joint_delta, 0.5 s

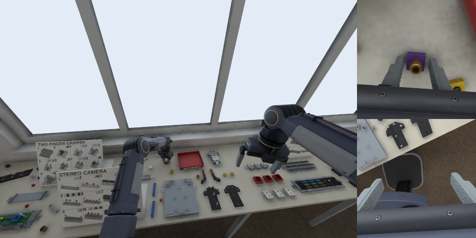R joints -14 8 5 91 -20 88 20, 400 -197 428, 0 0 -100, 0 -100 0, 110. L joints 10 72 3 54 -28 55 -8, 630 259 21, 0 0 -100, -26 -97 0, 40. Torso joints 596. Base. Camera 60 21 830, 81 20 -55, 24 -97 0

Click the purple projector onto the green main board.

L502506499497499496500460 B500500500
